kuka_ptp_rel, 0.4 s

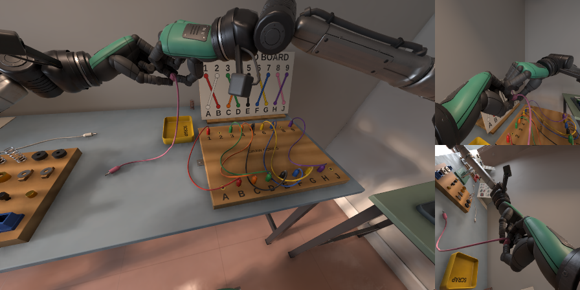R joints 120 50 -85 114 87 -32 -11, 566 11 1046, 58 31 -76, 12 88 45, 2, tips 18 33 107, 18 56 109, 7 44 68, -9 40 60, -21 40 54. L joints 84 51 -56 101 141 -33 -22, 564 16 1051, -10 -88 -47, -61 43 -66, 1, tips 15 -36 124, 16 -58 126, 7 -45 63, -10 -43 56, -22 -42 51. Torso joints 129. Base. Camera 214 -18 1165, 71 -18 -69, -19 -98 6

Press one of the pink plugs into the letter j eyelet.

R: GRIP(0.0)
R: SET_middle({middle_x 0.0, middle_y 0.1, middle_z -3.3})
R: SET_ring({ring_x -1.0, ring_y 1.0, ring_z -1.4})
R: SET_little({little_x -0.4, little_y 1.3, little_z -2.3})
L: GRIP(0.0)
L: SET_thumb({thumb_x -1.2, thumb_y 6.5, thumb_z 2.0})
L: SET_index({index_x -1.2, index_y -6.9, index_z 2.3})
